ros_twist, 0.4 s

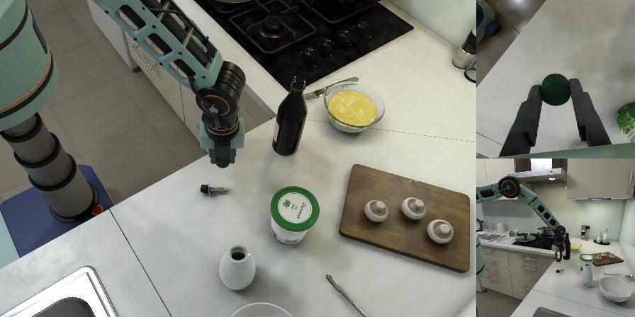R 356 -577 64, 0 0 -100, 84 -55 0, 30. Camera 95 -973 794, 34 44 -83, 82 -58 3

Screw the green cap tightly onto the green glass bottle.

twist: {linear: {x: 0.081, y: -0.005, z: 0.206}, angular: {x: -0.01, y: 0.00, z: 0.35}}
gripper: {position: 0.000}
